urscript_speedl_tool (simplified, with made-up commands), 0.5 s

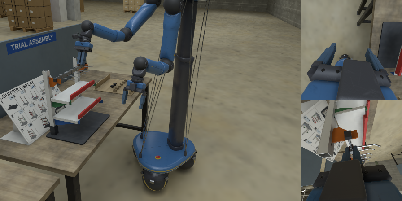R -399 426 1400, -12 88 -46, 96 0 -27, 12. L -74 574 1168, -17 94 -30, -91 -3 42, 94. Base. Camera 1537, 2 42 91, 100 -4 0

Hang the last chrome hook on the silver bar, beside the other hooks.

right: speedl(in_tool([0.009, 0.003, 0.019, 0.00, 0.00, 0.00]), a=5)
right: rq_move(255)
left: speedl(in_tool([0.000, 0.000, 0.000, 0.00, 0.00, 0.00]), a=5)
left: rq_move(0)
set_base([0.000, 0.000, 0.000])
